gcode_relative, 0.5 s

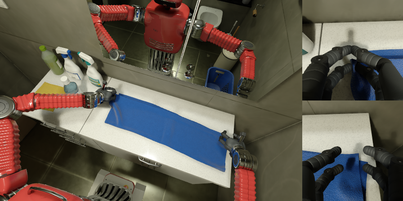R 651 -586 76, 71 0 -70, -1 -100 0, 36, tips 18 -26 147, 18 26 147, -18 26 147, -18 -25 147. L 699 161 70, 71 -5 -70, -7 -100 0, 0, tips 19 2 147, 18 -7 148, -18 -6 147, -18 11 147. Camera 257 -206 922, 48 11 -87, 32 -95 5

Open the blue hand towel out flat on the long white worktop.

T1 G91 G1 X26.6 Y-0.9 Z-35.7 A-0.4 B0.2 C0.1 S35.8
